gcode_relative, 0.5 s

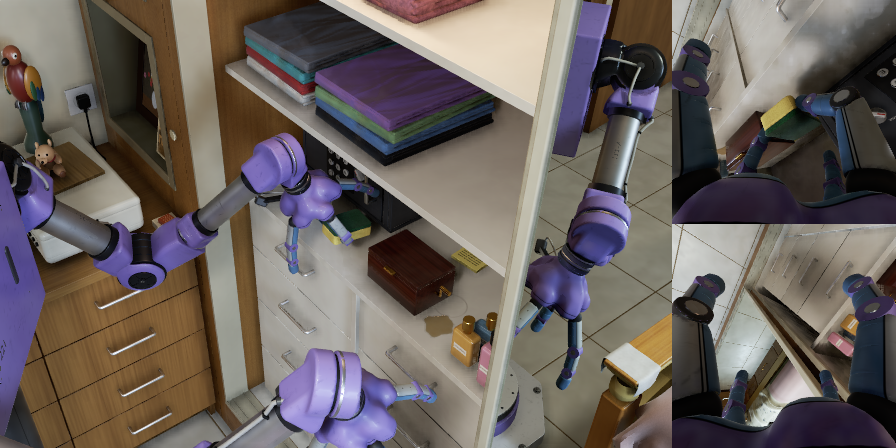R 677 -155 116, 28 35 -89, 88 27 38, 195, tips 0 -110 179, 109 0 179, 0 109 179, -109 0 179. L 666 398 94, 43 23 -87, -49 87 0, 50, tips 0 35 177, 124 0 173, 0 -34 177, -119 0 175. Camera 550 -926 1166, 7 78 -62, 100 -9 0

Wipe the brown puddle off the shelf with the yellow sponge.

T2 G91 G1 X5.7 Y-22.2 Z20.7 A1.2 B-1.1 C-0.5 S33.0
T2 M100 (thumb) 0.0 -1.0 0.1
T2 M100 (index) -6.7 0.0 2.6
T2 M100 (middle) 0.0 2.2 0.2
T2 M100 (ring) 1.9 0.0 1.1
